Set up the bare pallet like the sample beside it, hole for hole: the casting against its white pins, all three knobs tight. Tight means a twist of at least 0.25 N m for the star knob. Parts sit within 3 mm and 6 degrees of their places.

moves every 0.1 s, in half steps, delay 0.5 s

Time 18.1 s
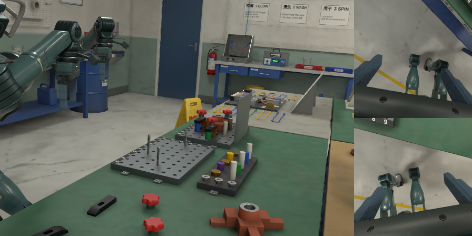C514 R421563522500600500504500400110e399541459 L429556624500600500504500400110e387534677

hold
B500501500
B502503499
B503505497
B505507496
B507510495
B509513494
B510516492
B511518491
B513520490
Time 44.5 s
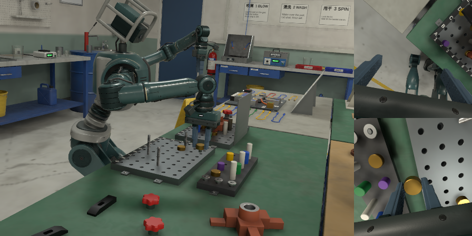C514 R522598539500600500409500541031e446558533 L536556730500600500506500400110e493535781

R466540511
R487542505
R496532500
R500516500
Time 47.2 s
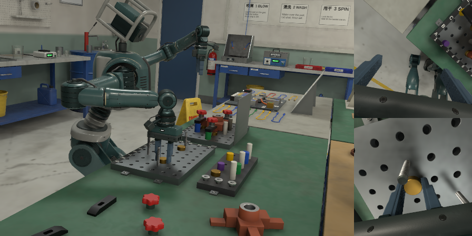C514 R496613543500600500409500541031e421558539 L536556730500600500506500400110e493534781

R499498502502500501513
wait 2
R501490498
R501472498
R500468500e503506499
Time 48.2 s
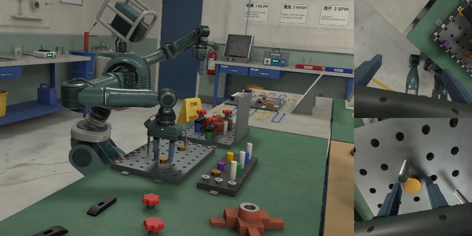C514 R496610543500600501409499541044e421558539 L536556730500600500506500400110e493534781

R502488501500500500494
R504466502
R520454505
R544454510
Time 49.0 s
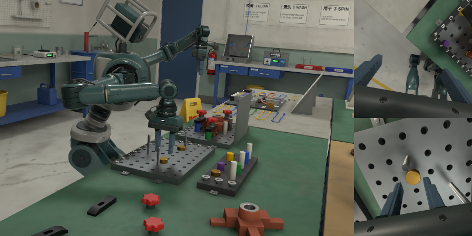C514 R497602543500600501409500541038e424558538 L536556730500600500506500400110e493535781

R593498528
R593498528
R589498527
R587500526
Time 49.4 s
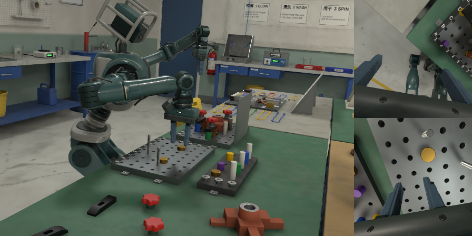C514 R514597548499600501409499541038e442556534 L536556730500600500506500400110e493535781

R586504525e584488520 Le500498500
R586506525
R576516523
R556542518
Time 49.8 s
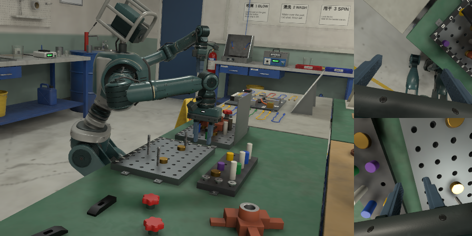C514 R534596554499600501409499541038e463554534 L536556730500600500506500400110e493535781

R534554507
R516554503
R506542501
R500530500
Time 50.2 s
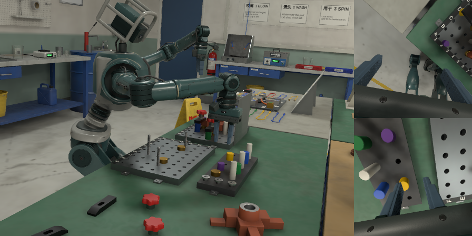C514 R552598559499600501409499541038e480553539 L536556730500600500506500400110e493534781

R498520499
hold
R501504498
hold
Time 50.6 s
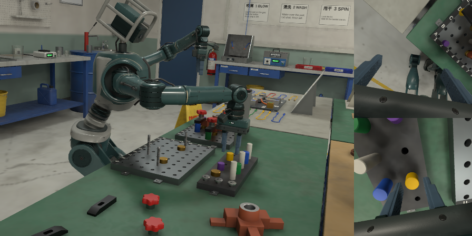C514 R557609560499600501409499541038e484555541 L536556730500600500506500400110e493534781

R500500500
hold
hold
R500500500500500500494
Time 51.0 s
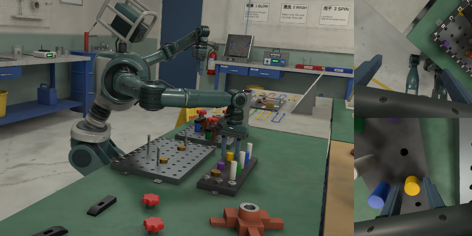C514 R556612560500600501409499541038e484556541 L536556730500600500506500400110e493534781

R500502500
hold
hold
R500500500500500500468
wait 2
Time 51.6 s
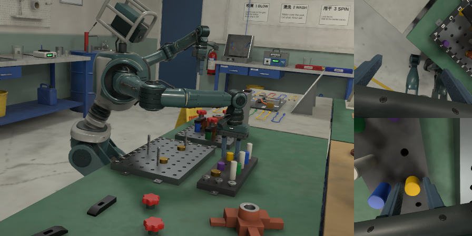C514 R556612560500600501409499541032e484556541 L536556730500600500506500400110e493534781

hold
hold
hold
R500490500
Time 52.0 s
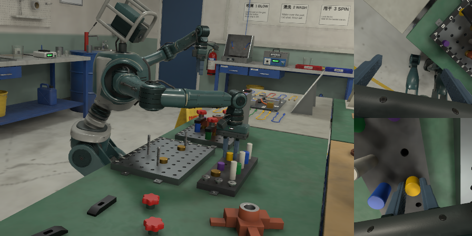C514 R556612560500600501409499541026e484556541 L536556730500600500506500400110e493534781

R500480500
R500472500
R500468500
R499460502
R495456506
R485464528
R470476550
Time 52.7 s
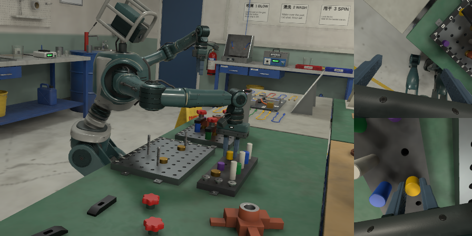C514 R556610560500600501409499541025e484555541 L536556730500600500506500400110e493534781

R459486569
R453492580
R446498585
R440500584
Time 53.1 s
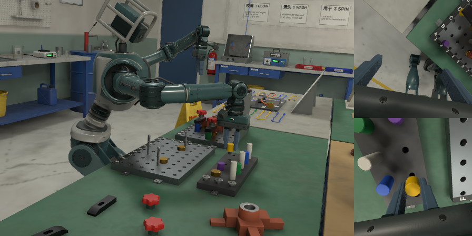C514 R556601561500600501409500541025e484553541 L536556730500600500506500400110e493534781

R434500575e492494498
R429500566e491492496
R426502553
R426508540
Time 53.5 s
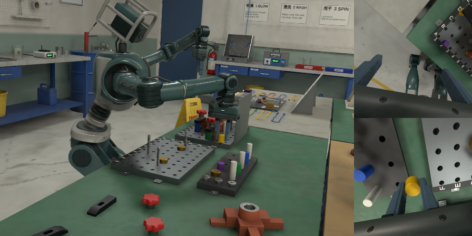C514 R547599577500600500409500541025e482553540 L536556730500600500506500400110e493534781

R442520525
R462532515
R481534507
R492526503
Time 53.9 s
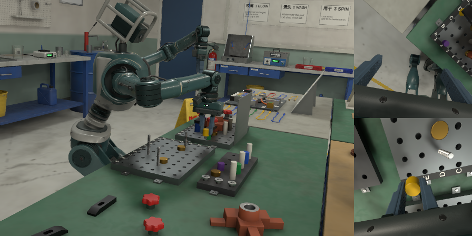C514 R532598592500600500409500541025e480552539 L536556730500600500506500400110e493534781

R498514499
R500506500
R500502500
hold
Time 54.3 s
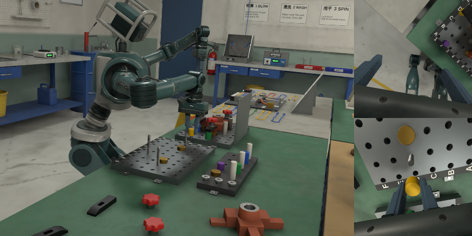C514 R521604597500600501409500541025e476554538 L536556730500600500506500400110e493534781

hold
R501500498
R501502498
R501506498
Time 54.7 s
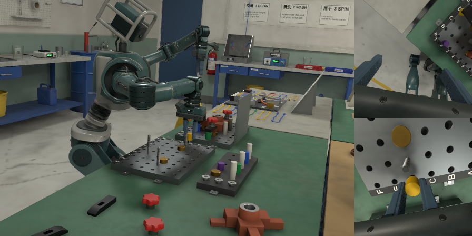C514 R521607597500600501409499541025e476554537 L536556730500600500506500400110e493534781

R500510500
R500512500
R499512502
R500512500
R500512500
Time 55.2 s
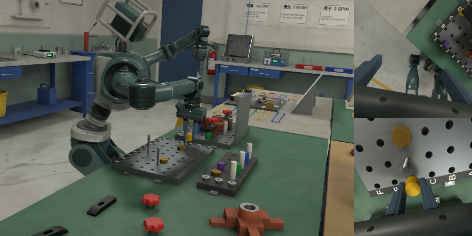C514 R521607597500600501409499541025e476555537 L536556730500600500506500400110e493534781

R500512500
R500510500
R500506500
hold
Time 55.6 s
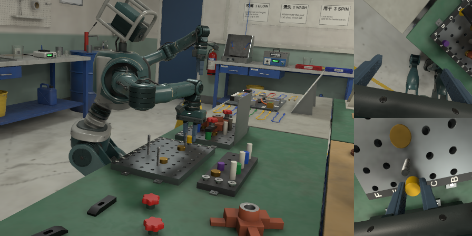C514 R521610597500600501409499541025e476555537 L536556730500600500506500400110e493534781

hold
R501502498
R501498498
hold
R500496500
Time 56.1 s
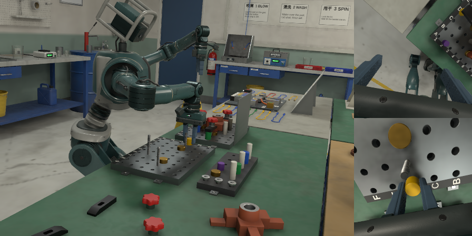C514 R521612597500600501409499541025e476555537 L536556730500600500506500400110e493534781

hold
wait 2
R500494500
R500492500
R500496500
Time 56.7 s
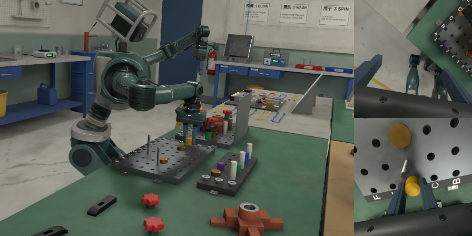C514 R521611597500600501409499541025e476555537 L536556730500600500506500400110e493534781

R498504499
R498508499
R498510499
R500510500
R500510500
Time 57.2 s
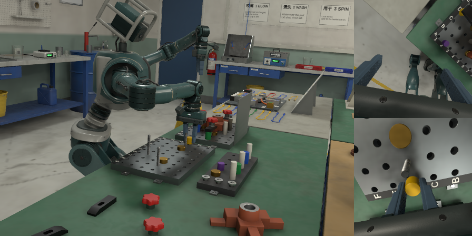C514 R521610597500600501409499541025e476555537 L536556730500600500506500400110e493534781

hold
hold
hold
hold
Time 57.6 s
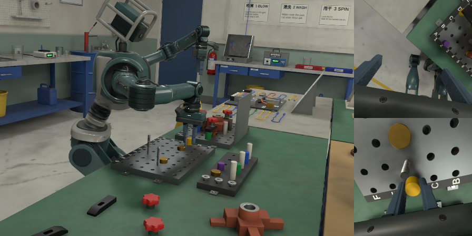C514 R521612597500600501409500541025e476556537 L536556730500600500506500400110e493534781

hold
R500506500
R500500500
R500498500
R500496500
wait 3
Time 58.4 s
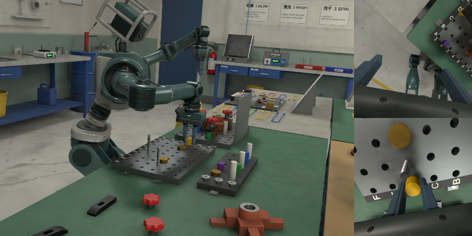C514 R521612597500600501409499541025e476556537 L536556730500600500506500400110e493534781

hold
hold
R500502500
R500504500
R500504500
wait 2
R500502500500500500515
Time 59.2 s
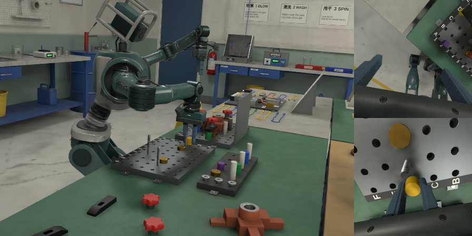C514 R521611597500600501409499541025e476556537 L536556730500600500506500400110e493534781

R500502500500500500513
hold
hold
R500494500
R498484499
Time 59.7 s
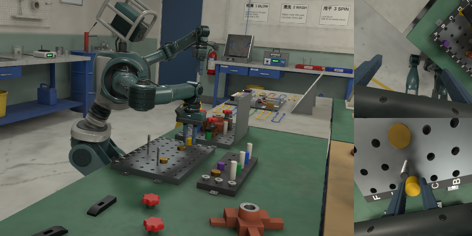C514 R521612597500600501409500541025e476556537 L536556730500600500506500400110e493534781

R500474500
R500466500
R500472500
R500486500
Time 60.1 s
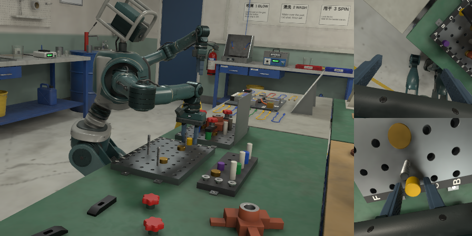C514 R521612597500600501409499541038e476556537 L536556730500600500506500400110e493534781

hold
hold
R503476499
R508450497
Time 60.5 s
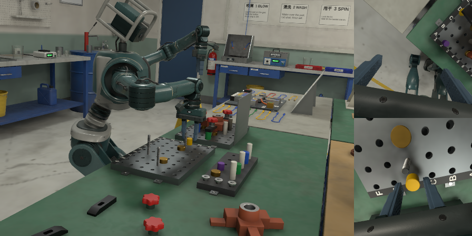C514 R521606597500600501409500541038e476554537 L536556730500600500506500400110e493534781

R521438483
R537446464
R554466446
R569486438
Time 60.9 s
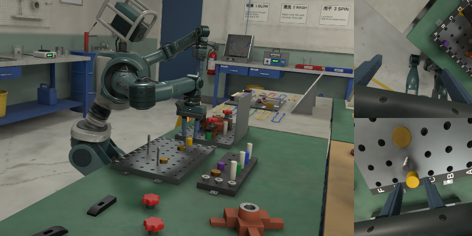C514 R521605597500600501409499541038e476554537 L536556730500600500506500400110e493534781

R575500436e514494507 Le498500499
R576504437
R576502434
R573502435
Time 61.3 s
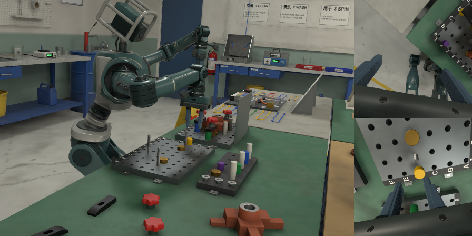C514 R527592592500600501409499541038e477552538 L536556730500600500506500400110e493534781

R572502432
R574502433
R575506436
R571512439
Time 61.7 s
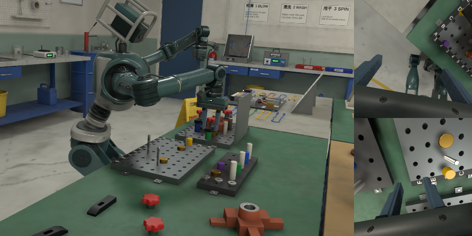C514 R543592578499600501409499541038e481552539 L536556730500600500506500400110e492534781

R558534452
R542554467
R525560481
R510554494
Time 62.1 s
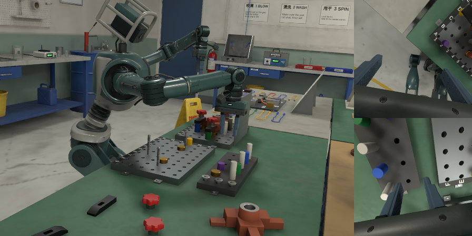C514 R558592564499600501409499541038e489551543 L536556730500600500506500400110e492534781

R501542498
R498528499
R498516499
hold
